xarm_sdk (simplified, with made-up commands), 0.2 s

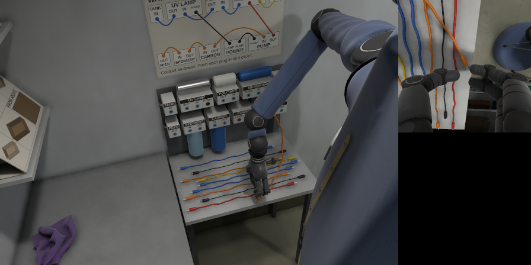R 422 -493 786, 0 1 -100, -63 78 1, 18, tips 0 -21 159, 15 19 160, -15 19 160. Base. Camera 155 474 1883, 38 -70 -61, -91 -41 -9
arm.set_servo_cartesian([422.2, -493.1, 785.9, 179.6, 0.0, -141.0])
arm.set_gripper_position(98)
arm.move_thumb(0.0, -21.0, 158.7)
arm.move_index(15.2, 18.9, 160.0)
arm.move_middle(-15.2, 19.2, 160.3)
base.move(0.0, 0.0, 0.0)

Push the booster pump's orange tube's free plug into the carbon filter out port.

arm.set_servo_cartesian([419.4, -497.0, 775.0, 179.5, 0.0, -135.6])
arm.set_gripper_position(95)
arm.move_thumb(0.0, -20.4, 158.7)
arm.move_index(15.2, 18.2, 159.8)
arm.move_middle(-15.2, 18.9, 160.2)
